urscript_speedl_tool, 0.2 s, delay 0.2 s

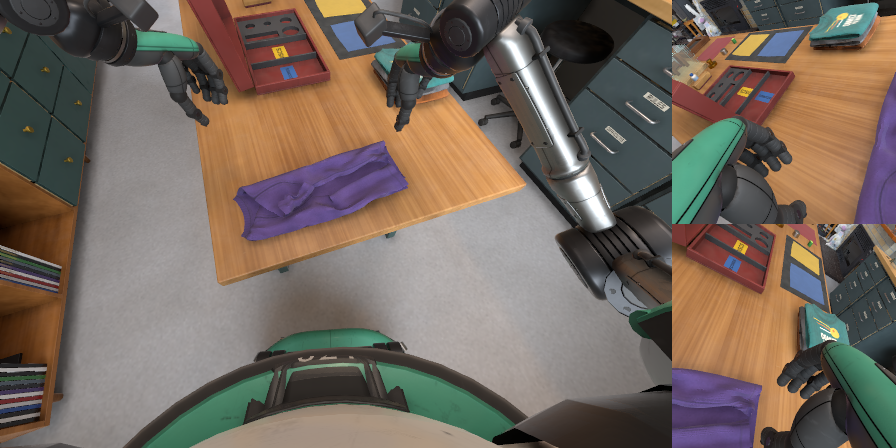R 109 310 388, -4 100 -1, -5 0 100, 45, tips 15 17 124, 21 77 125, 4 77 125, -13 78 122, -28 79 109. L -209 296 379, 16 99 -5, -29 0 -96, 40, tips 15 -19 124, 21 -74 126, 4 -74 126, -13 -75 122, -28 -76 109. Base. Head -4 54. Camera 478, 1 88 47, 100 -1 0

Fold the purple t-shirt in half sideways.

speedl(in_tool([0.000, 0.000, 0.000, 0.00, 0.00, 0.00]), a=5) # right
rq_move(134) # right
set_thumb([0.000, 0.000, 0.000]) # right
set_index([0.000, 0.000, 0.000]) # right
set_middle([0.000, 0.000, 0.000]) # right
set_ring([0.000, 0.000, 0.000]) # right
set_little([0.000, 0.000, 0.000]) # right
speedl(in_tool([0.000, 0.000, 0.000, 0.00, 0.00, 0.00]), a=5) # left
rq_move(148) # left
set_thumb([0.000, 0.000, 0.000]) # left
set_index([0.000, 0.000, 0.000]) # left
set_middle([0.000, 0.000, 0.000]) # left
set_ring([0.000, 0.000, 0.000]) # left
set_little([0.000, 0.000, 0.000]) # left
set_base([-0.038, 0.243, -0.60])
set_head([0.00, 0.00])
